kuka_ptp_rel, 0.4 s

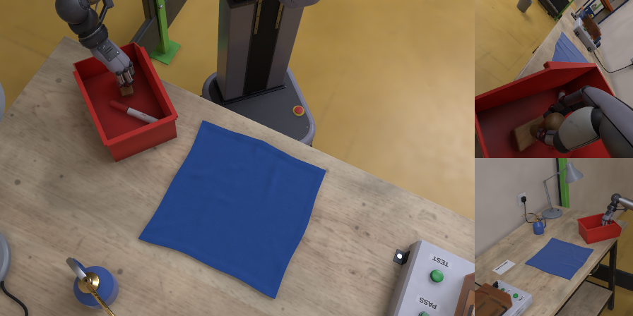R joints 112 142 90 107 -69 -91 -61, 167 -486 59, 0 0 -100, 87 50 0, 16, tips 13 23 104, 18 50 106, 3 53 106, -10 46 102. Torso joints 755. Camera 824 -495 1054, -34 18 -92, 33 94 6

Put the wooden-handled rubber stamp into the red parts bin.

GRIP(20.8)
SET_thumb({thumb_x -0.1, thumb_y -13.4, thumb_z 2.7})
SET_index({index_x 0.7, index_y 8.3, index_z 1.5})
SET_middle({middle_x -0.6, middle_y 9.4, middle_z 2.4})
SET_ring({ring_x 0.0, ring_y 3.6, ring_z 0.0})
